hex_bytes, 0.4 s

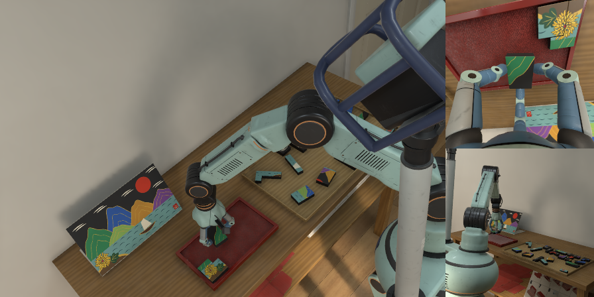R -180 1152 739, 1 100 0, -100 1 -9, 48, tips 0 -31 147, 29 16 146, -27 17 146. Base. Camera 1221, -10 73 68, 99 13 0

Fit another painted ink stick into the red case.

991AD286180B7FD64BC448008008008008008007F97EF7FF800800800
